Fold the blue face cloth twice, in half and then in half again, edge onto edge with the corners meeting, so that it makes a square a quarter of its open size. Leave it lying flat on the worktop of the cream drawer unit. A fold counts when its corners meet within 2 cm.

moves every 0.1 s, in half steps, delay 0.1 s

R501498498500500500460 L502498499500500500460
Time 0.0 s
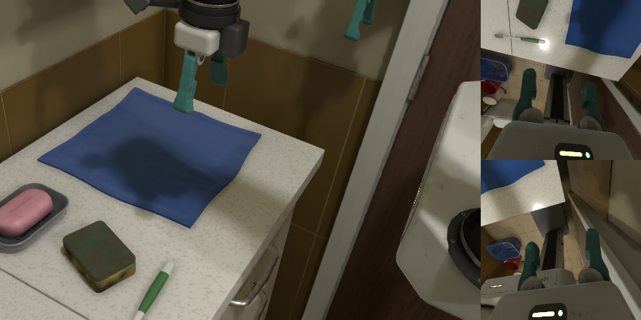C538 R559581449500600500546500589072e613488410 L497583387500600500546500589072e552494345

R492512500500500500460 L501512504500500500460
R473532501500498500460 L503532510500498500460
R454552505 L500554516
R439570505501498502473 L501570525500498500460
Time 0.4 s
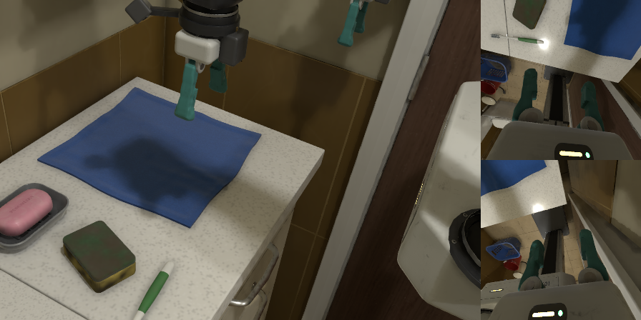C538 R555586449500600500546500589043e609488412 L497588388500600500545500589060e550495346

R433580504501496502500 L501578527
R433582504 L501580527502498501500
R437582505501498502500 L503580524502496501500
R439586505501498502500 L505582524
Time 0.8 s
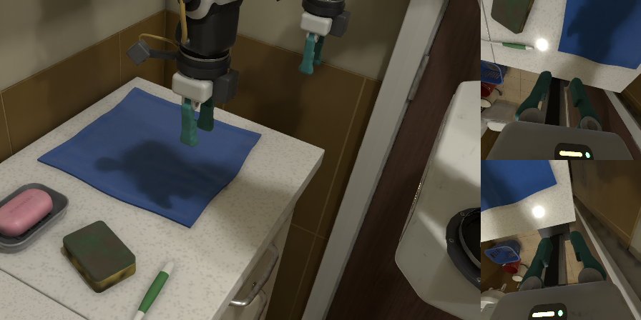C538 R541603451501600500544500590029e590494421 L496605394501600500544500590029e542501354

R441588504501496504500 L504582522501498502500
R441588504 L502580522501498502500
R445584503501498502500 L502578520502496501500
R451578503501498502500 L500572516
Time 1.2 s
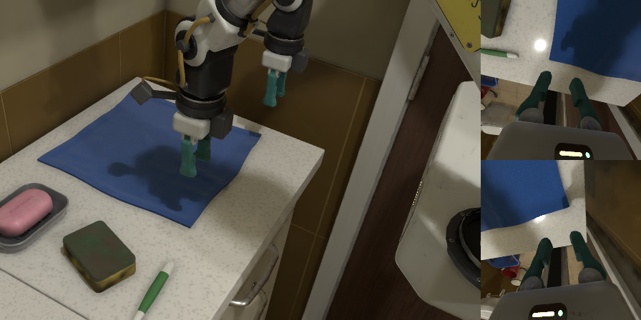C538 R528622452501600499542500591029e573507428 L497623399501600499543500590029e536511362

R459564501 L501560512
R471548500 L501544510
R483528499 L502524506
R494510500 L502508501
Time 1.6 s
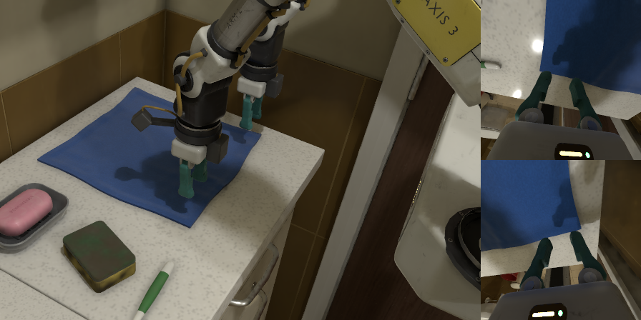C538 R520634452501600499542500591029e563519431 L496635402500600500542500591029e531520368

hold
hold
hold
hold
hold
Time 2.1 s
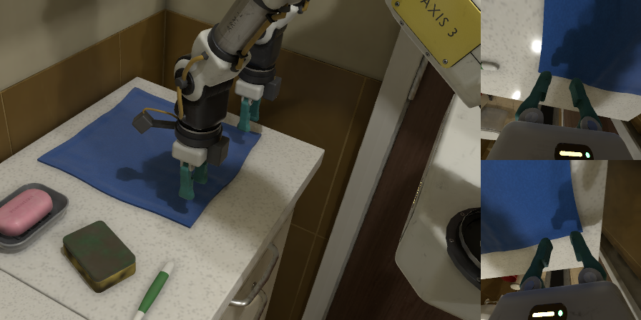C538 R520635452500600500542500591029e562520431 L497635402500600500542500591029e531521368

hold
L503496497
R501496498
L501498498
hold
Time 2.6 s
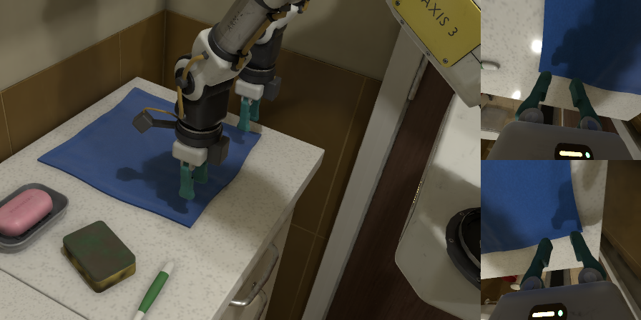C538 R520635452500600500542500591029e562520431 L497635402500600500542500591029e531520368

hold
R501516498 L502516499
R501534496 L502534499
R501542496 L500542500
R501540496 L500538500
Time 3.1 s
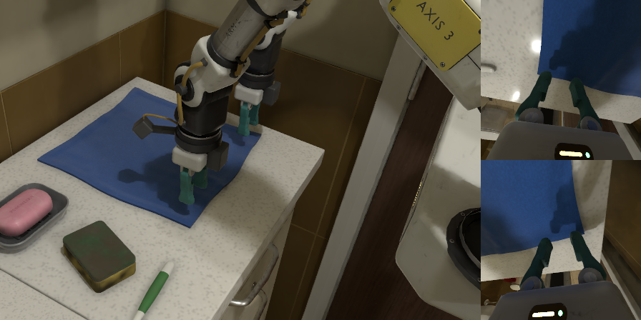C538 R520638452500600500542500591029e561523432 L497638402500600500542500591029e530523369

R501530498 L501528498
R503518497 L503518497
R507508496 L507508496
R514504492 L514504490
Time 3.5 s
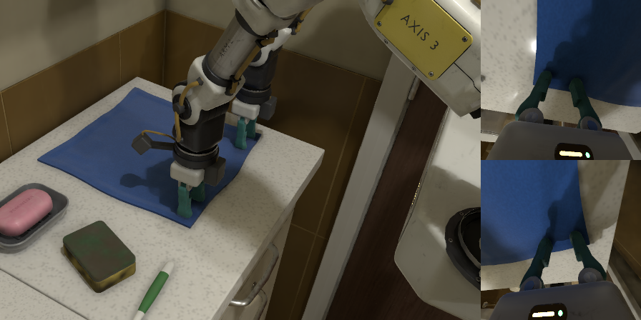C538 R519645452500600500542500591029e559527432 L496645402500600500542500591029e528528371

R533504478500502500500 L530504479500502500500
R552504465500504500500 L545502469500504500500
R568504454499504498500 L559502459498504499500
R573504450499504498500 L566504454498504499500
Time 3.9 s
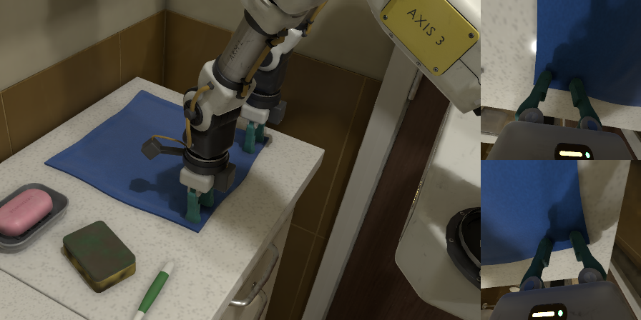C538 R525645448499600500543500590029e560524431 L501645399499600501543500590029e530525370

R565504457499504498500 L558504461499504498500
R551504467 L545502469499504498500
R528504480499502498500 L526504480
R512504490
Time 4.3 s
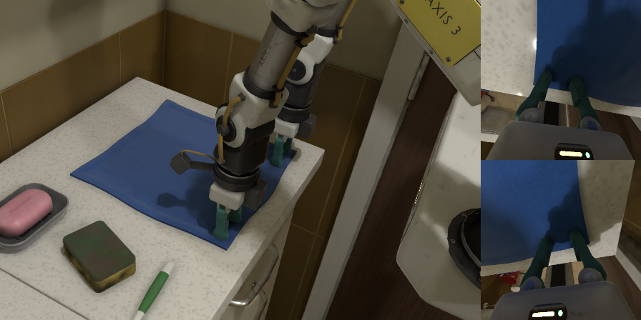C538 R536645441499600501545500589029e562519428 L512645392500600500545500589029e533520370

hold
hold
R500478500 L500478500500500500500
R493452504500500500500 L491452505
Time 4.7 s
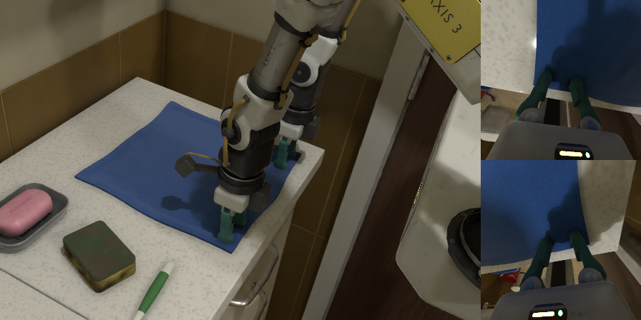C538 R538645439500600501546500589029e562519428 L513645391500600500546500589029e533520370

R470436519502500506500 L467436515504500505500
R447436533505500509500 L442436524505500509500
R428446547505500511500 L424446534505500511500
R419460552505500511500 L413460539505500511500
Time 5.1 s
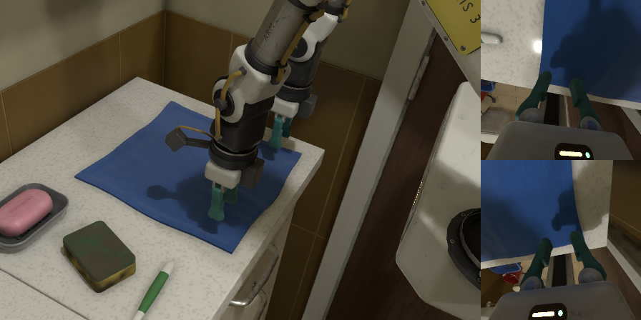C538 R532634443496600502546500589029e567512427 L507634394496600502546500589029e536513365

R414474555507500510500 L406474543506500513500
R414486555508500512500 L407486540506500513500
R413496553508498512500 L406494541508500512500
R413502553506498513500 L407502540508498512500
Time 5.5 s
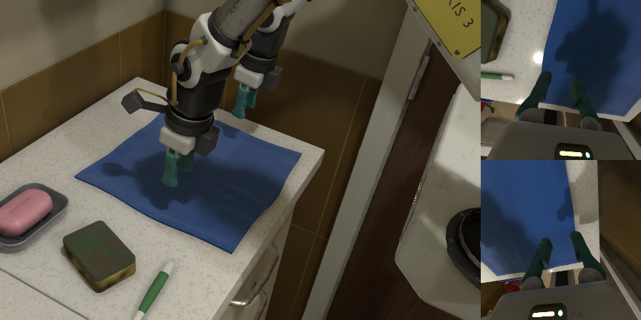C538 R514628455489599506546500589029e565516429 L487628402488599505546500589029e532517365

R414510555506500513500 L408510542508498512500
R416514555506500515500 L409514540506500513500
R422516549508500512500 L417516538506500513500
R431516542507500510500 L424516534508500512500
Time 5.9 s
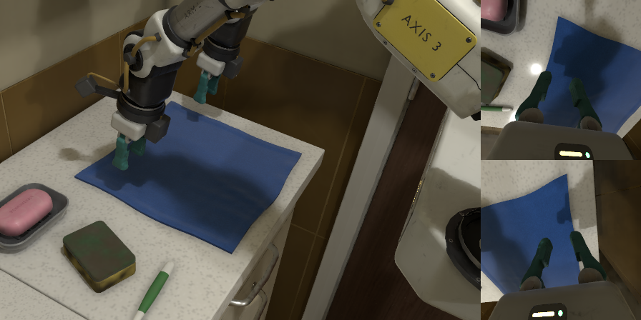C538 R498629465482598509545500589029e559528434 L470629410482598509545500589029e526529368

R447514533505500509500 L442514524
R463510523 L461510517
R482504511 L480506510
hold
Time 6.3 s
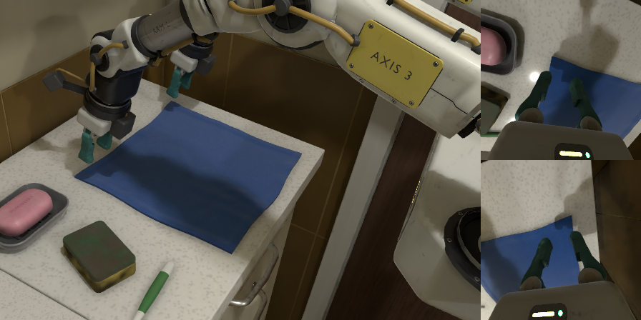C538 R483633474476596512545500589029e555541436 L454633417476596512545500589029e521542369

L502498499501500502500
hold
hold
hold
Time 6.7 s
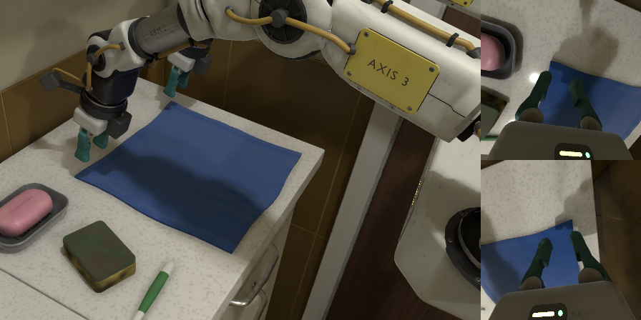C538 R483633474475596513545500589029e555542437 L453633417476596512545500589029e521544369

R496518501 L498518501
R493538504 L493538504
R491548505 L493548506
R493544504 L495544505
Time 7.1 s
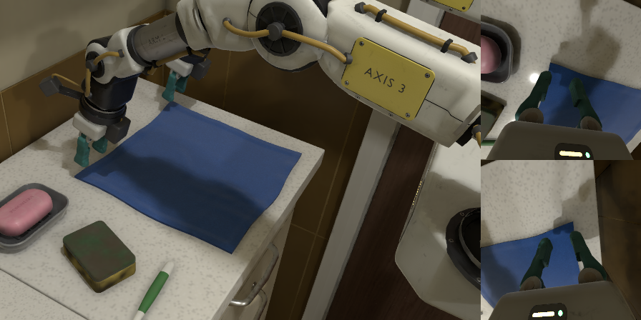C538 R482637475475596512545500589029e555547437 L452637418476596512545500589029e520549370

R498534501 L498534501
R502522499 L499522498
L501510498
R503506497
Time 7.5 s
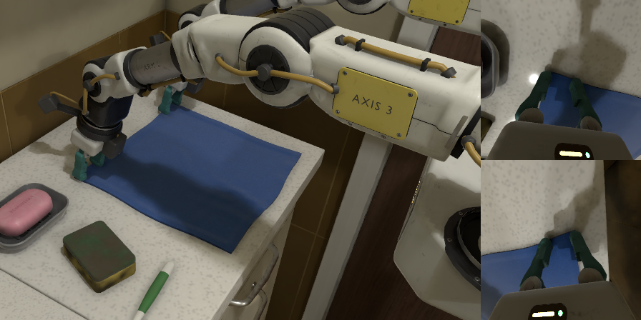C538 R480645476475596513545500589029e554556437 L451645419476596512545500589029e520559370

hold
hold
R497504488499500498490 L506502507500500500490
R493502481499500498490 L511502516500500500490
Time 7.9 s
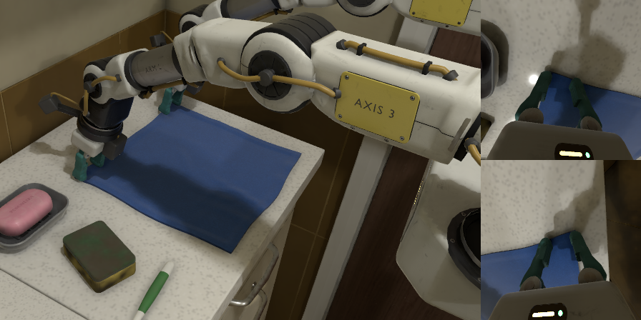C538 R480645476475596513545500589029e554556438 L451645419475596513545500589029e520560370

R495502483500500500490 L510502514500500500490
R500502492500500500490 L507502504500500500490
R503502497500500500491 L506500498500500500491
R503502497500500500492 L503500497500500500494
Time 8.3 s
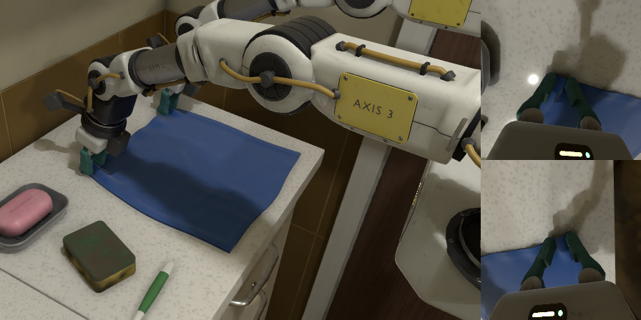C538 R479645473475596513545500589017e554557436 L452645422475596513545500589013e521561371

R503500497500500500495 L503500497500500500495
hold
hold
R504496499 L503496497
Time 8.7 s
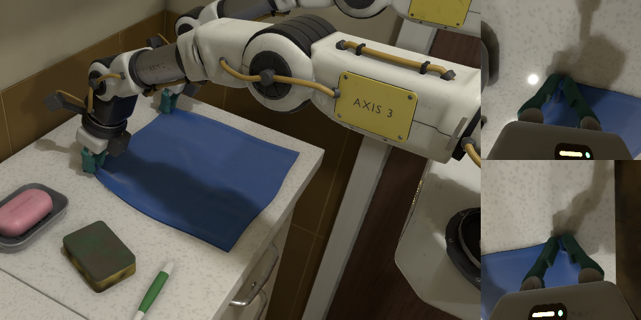C538 R479645473475596512545500589005e553557436 L452645422475596513545500589004e521560371

R511482495501500504500 L510480493501500502500
R520462488504500505490 L518462489502500506490
R532442481504500507500 L531442483502500508500
R542430478504500507500 L541430476505500509500
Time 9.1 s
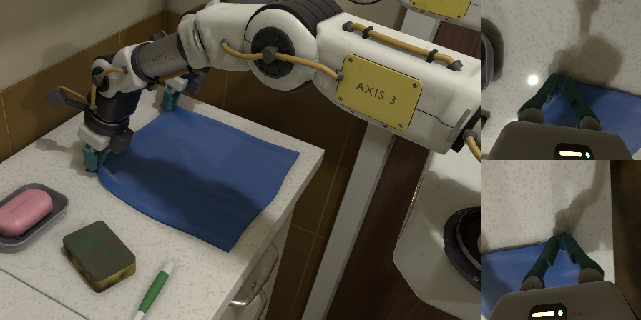C538 R480643473474596513545500589004e554549436 L453643421474596513545500589003e521552371

R551432473505500509500 L548430472505500509500
R556438470505500509500 L554438470504500507500
R561446466504500507500 L560446469504498507500
R558454469504500505500 L555454468502498508500
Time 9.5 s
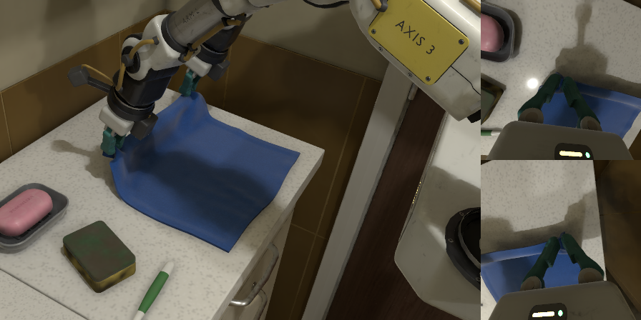C538 R490628467466593517545500589003e559526433 L463628416467593517545500589003e528528370

R538470479503500503500 L538470479
R514490492
R502500499 L499500498500500500500
hold
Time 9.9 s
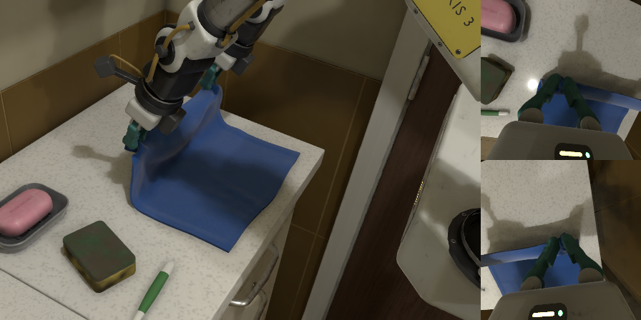C538 R498622463463591518545500589003e564517430 L471622411464591518545500589003e534519369

hold
hold
hold
hold
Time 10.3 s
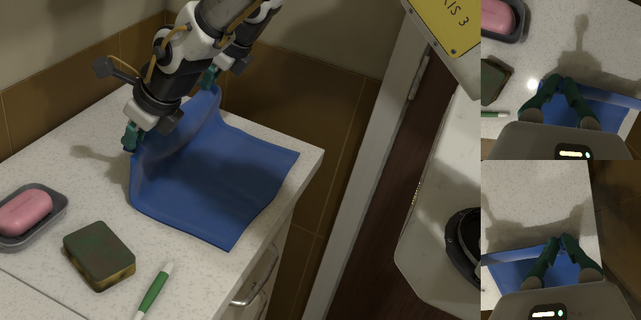C538 R498622463464591518545500589003e564517430 L471622412464591518545500589003e534518369

hold
R502498499
hold
hold
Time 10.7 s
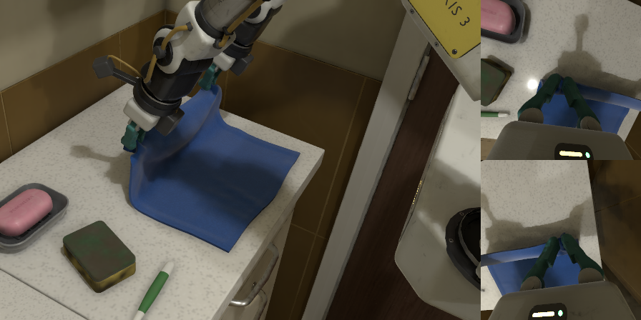C538 R498622463464591518545500589003e564517430 L471622412464591518545500589003e534518369

R540492479504500505500 L538492479501500504500
R576488460505500509500 L572488461505500509500
R596494448505500511500 L592494449506500513500
R592510449507500510500 L590512452505500511500
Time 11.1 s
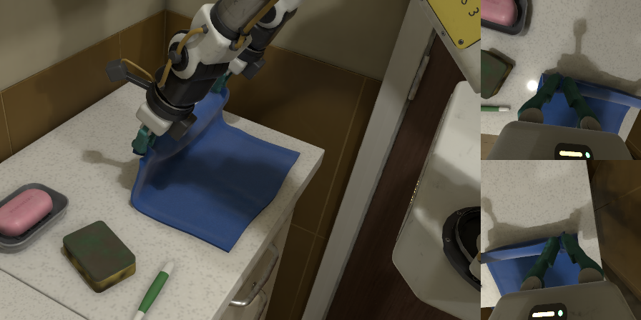C538 R505621459460590520545500589003e568511428 L477621408461590520545500589003e540513369

R583536454507500510500 L581538457505500511500
R572556461505500509500 L568558462503500512500
R558564469505500509500 L553564468503498512500
R549564474505500509500 L544562473505498509500
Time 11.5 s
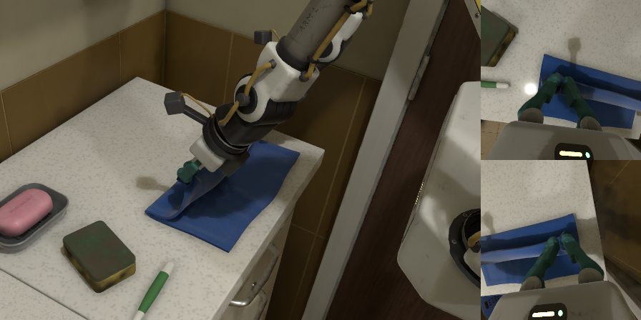C538 R521626451454586523545500589003e570509427 L493626400454586524545499589003e551513376

R538554479505500509500 L533552478505500509500
R525538485505500509500 L523538485504500507500
R514518492 L512520492502500506500
R505506496
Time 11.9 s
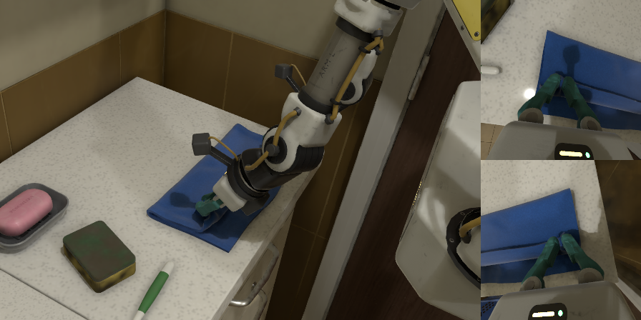C538 R530639446448581526545500589003e563519430 L502639395448581526545500589003e554522384

L501498498
hold
hold
hold
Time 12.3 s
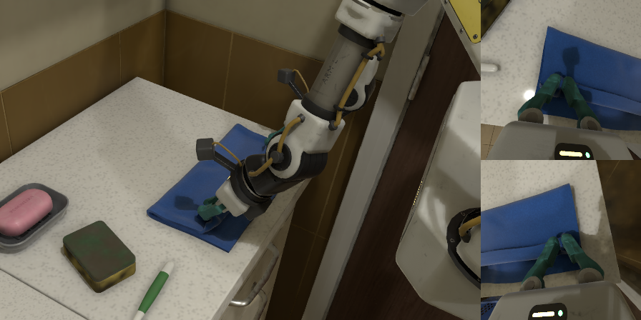C538 R531640446447581526545500589003e562520430 L502640395447581526545500589003e555524385

hold
hold
R499498498
hold
hold
hold
R502500499500500500534 L501500498500500500534
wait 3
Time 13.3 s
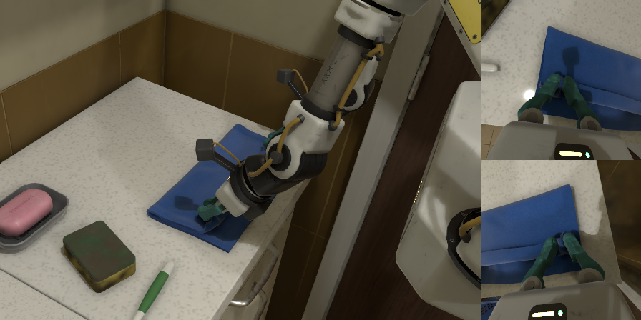C538 R531640446447581526545501589016e562520430 L502640395447581526545500589003e554524385

hold
hold
hold
hold
R501492498499500496500 L502494499499500496500
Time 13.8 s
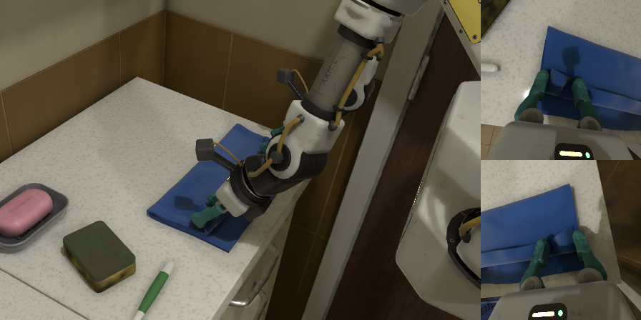C538 R531640446447581526545500589037e562520430 L502640395447581526545501589037e554524385

R505486496495500489500 L506486498495500489500
R507478496490500478500 L509478495489500476500
R509472493482498466500 L510472493484500465500
R512468490478498458500 L512470492480500458500
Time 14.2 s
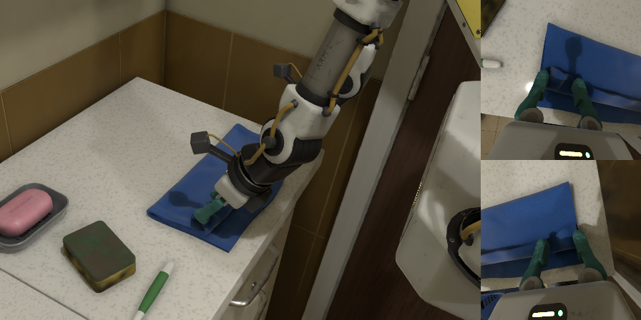C538 R532637445457588522545500589037e565516429 L504637395457588521545500590037e552519381

R516468489477500455500 L514470490477500455500
R520472490476500453500 L516470489477500455500
R521474488476500453500 L517472487477500455500
R518478491482500464500 L516478491481502462500
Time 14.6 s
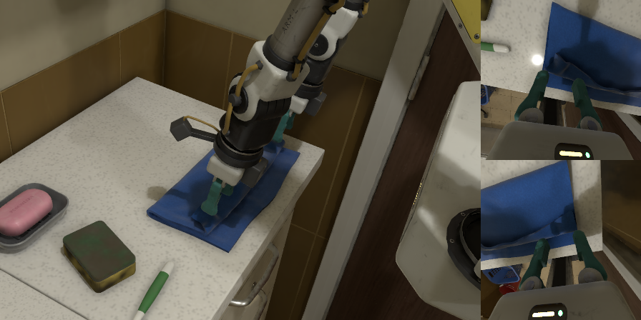C538 R534632444483598508545500590037e570509427 L506632393483598508544500590037e541510366

R509488495491500482500 L509488495
L506496498
hold
hold
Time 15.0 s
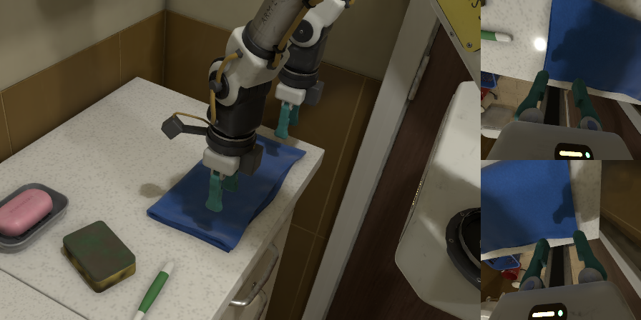C538 R536629443500600500545500590037e571508426 L508629392500600500545500589037e536510361

hold
hold
hold
R504498499500522500496 L505494526502522499490
R504498501500546500500 L511490553504546501500
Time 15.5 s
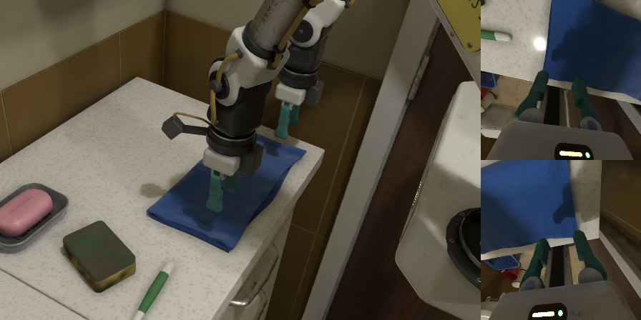C538 R536629443500600500546500589037e570508426 L508629392500600500546500589037e536510361

R507498504500562500500 L516488579505560503500
R510500506500568500506 L517488597507566502500
R510500506500570500500 L519490607507570502500
R510502506502570499500 L519492607507572502500
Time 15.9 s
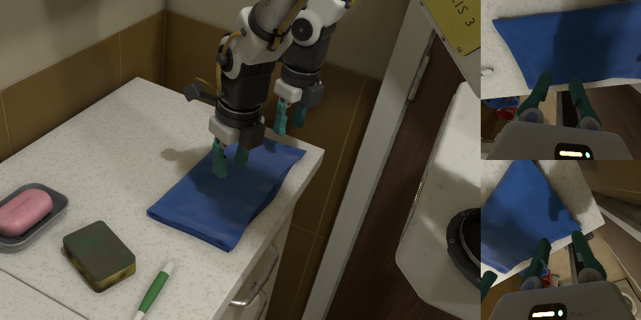C538 R538629444500600500580500559033e570508424 L511627410500600504580498560027e535513365

R509502504502570499500 L519498605509570504500
R507504502500570500500 L517504605509570504500
R507504502500568500500 L518508603509570502500
R507506504500570500500 L519512605507570502500
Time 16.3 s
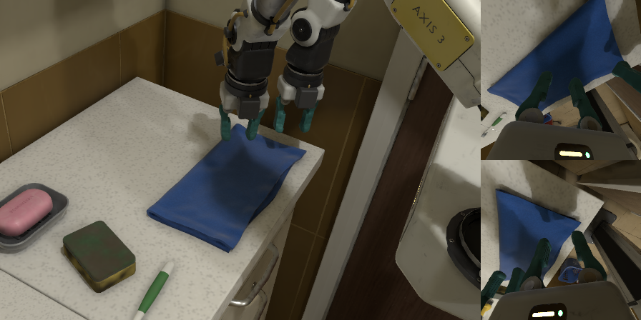C538 R539630445500600500599500512033e568509421 L514628433502600509599497512027e533522371

R507506502500566500500 L516516595507566502500
R505504503500560500500 L515516583509562502500
R504502499500548500500 L512514565509548502500
R504502499500530500500 L509510545505530503500
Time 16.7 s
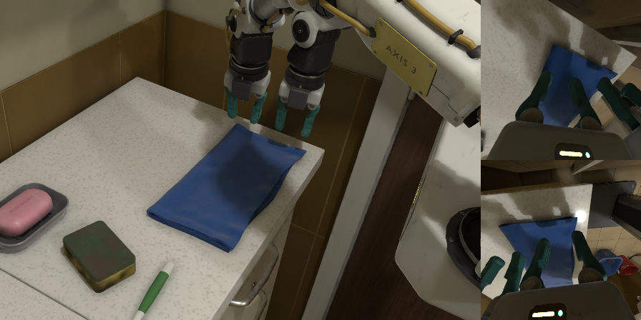C538 R540632446500600500594500466033e566510419 L517631452506599511594498466027e533538380

R503500497500514500500 L506504523503516503500
L502500508
L500498500502500499500
R499498498502500499500
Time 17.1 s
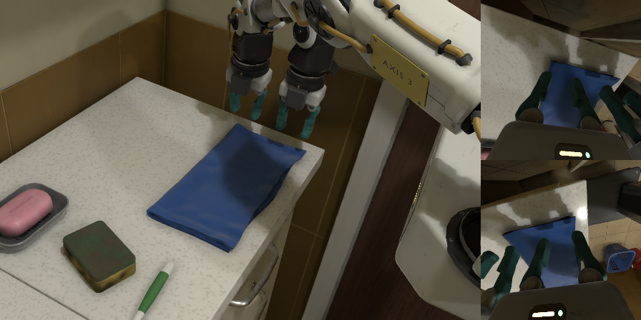C538 R541632446500600500590500457033e566511419 L518632457506599512590500456027e535545383

hold
hold
hold
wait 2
L503498495
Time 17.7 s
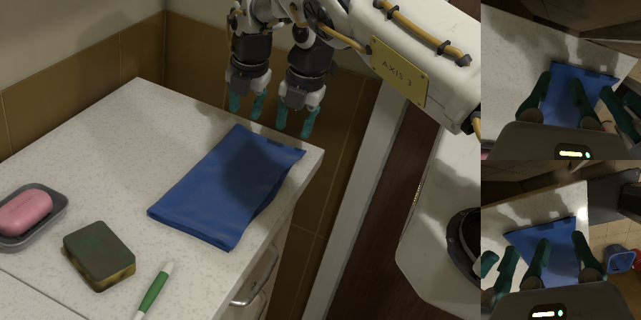C538 R540632446500600500590500457033e565511418 L518632457506599512590500456027e534545383

R501498498
hold
hold
R499520498 L501518498
R498540499 L501538498
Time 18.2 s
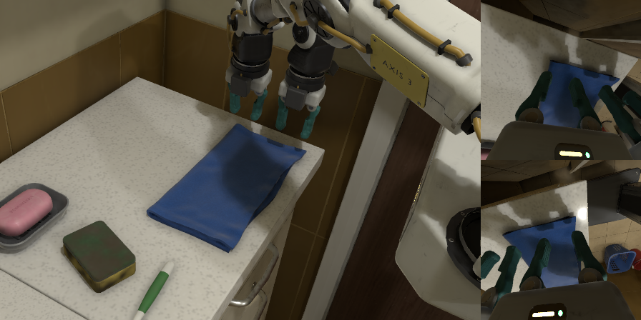C538 R541632446500600500590500457033e565511418 L518632457506599512590500456027e534545383

R498550501 L501550498
R498546501 L499546498
R501536498 L501536498
R501522498501500502467 L503522497502500501473
